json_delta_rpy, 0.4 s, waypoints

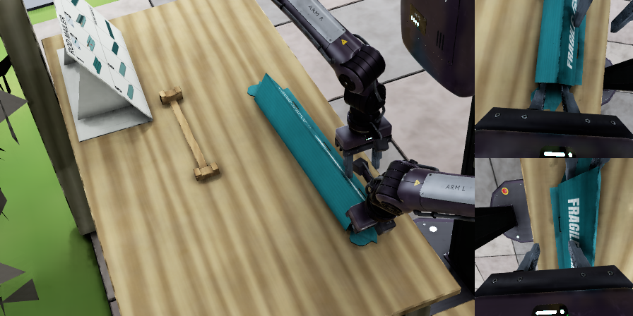R 261 -15 49, 2 0 -100, 100 -1 2, 54. L 320 107 18, 1 -45 -89, -100 -2 0, 28. Base. Camera 828 998 1246, -19 -69 -70, -92 37 -11

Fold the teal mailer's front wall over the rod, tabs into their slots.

{"right": {"position": {"x": 10.4, "y": -8.5, "z": 42.9}, "rotation": {"roll": 0.0, "pitch": 1.0, "yaw": 0.9}, "grip": 0.58}, "left": {"position": {"x": 2.2, "y": 2.2, "z": 8.7}, "rotation": {"roll": 3.7, "pitch": 0.6, "yaw": -0.5}, "grip": 0.35}, "base": {"forward": 0.4, "left": -0.1, "turn_left": 0.0}}
